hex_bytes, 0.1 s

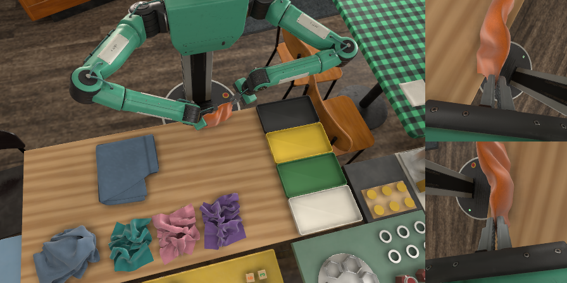R -19 1153 633, 17 90 41, 51 28 -82, 5. L 136 1151 726, -42 91 7, -51 -29 81, 5. Base. Camera 1293, 3 91 41, 100 -3 0

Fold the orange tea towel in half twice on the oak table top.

80276E8328118308BBF437D880B80078D7C788DF52800800800
